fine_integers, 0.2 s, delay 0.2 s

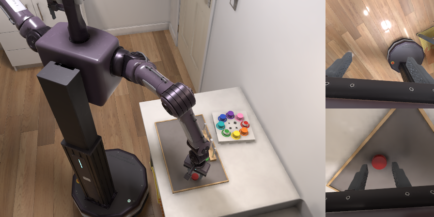R -31 -562 48, 9 -1 -100, 11 99 0, 47. L 436 421 343, 0 0 -100, 0 -100 0, 110. Base. Camera -688 -643 1302, 59 23 -77, 38 -92 2
-3126,-56226,4759,1633,30499,-21,4736,43591,42100,34292,31413,-9,-18,11000,0,0,0

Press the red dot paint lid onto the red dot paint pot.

-3062,-56201,4583,1631,30519,-48,4736,43644,42148,34238,31407,-8,-9,11000,-6,10,1
